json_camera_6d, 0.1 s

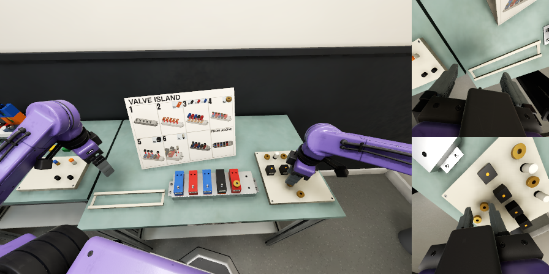R 309 143 571, 0 66 75, 46 -67 59, 36. L -359 92 531, 0 66 75, 84 41 -36, 92. Base. Head 14 49. Camera 607, 0 -66 -75
{"right": {"position": [0.309, 0.143, 0.571], "rotation": [-0.889, -0.343, 0.302, 0.458, -0.668, 0.587], "gripper": 0.036}, "left": {"position": [-0.359, 0.092, 0.531], "rotation": [0.543, -0.630, 0.554, 0.839, 0.410, -0.357], "gripper": 0.092}, "base": [0.000, 0.000, 0.000], "head": [0.249, 0.848]}

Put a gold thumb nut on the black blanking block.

{"right": {"position": [0.323, 0.155, 0.587], "rotation": [-0.997, -0.055, 0.048, 0.073, -0.749, 0.658], "gripper": 0.036}, "left": {"position": [-0.359, 0.092, 0.531], "rotation": [0.544, -0.630, 0.555, 0.839, 0.410, -0.357], "gripper": 0.092}, "base": [0.000, 0.000, 0.000], "head": [0.249, 0.848]}
